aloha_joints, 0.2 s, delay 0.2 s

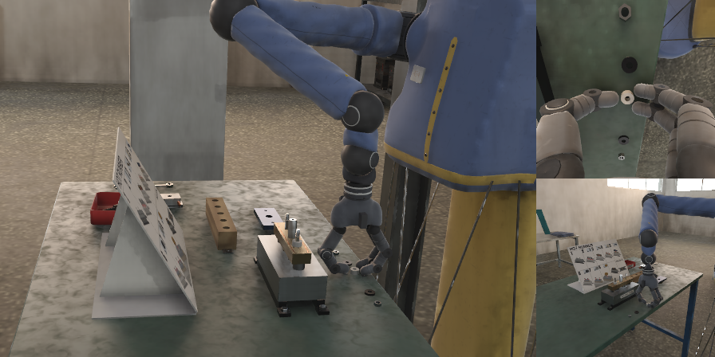R joints 97 -6 -112 113 -66 -1 38, 463 219 2, -4 1 -100, -98 20 4, 20, tips 0 -22 158, 15 21 160, -15 21 160. Torso joints 724. Base. Camera 1184 1356 604, -39 -88 -29, -92 39 5
[1.687, -0.097, -1.948, 1.977, -1.145, -0.015, 0.671, 0.13, 0.000, -0.022, 0.158, 0.015, 0.021, 0.160, -0.015, 0.021, 0.160, 0.724, 0.000, 0.000, 0.000]

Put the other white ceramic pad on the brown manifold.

[1.686, -0.098, -1.948, 1.978, -1.145, -0.016, 0.672, 0.07, 0.000, -0.019, 0.159, 0.015, 0.015, 0.160, -0.015, 0.016, 0.160, 0.723, 0.000, 0.000, 0.000]
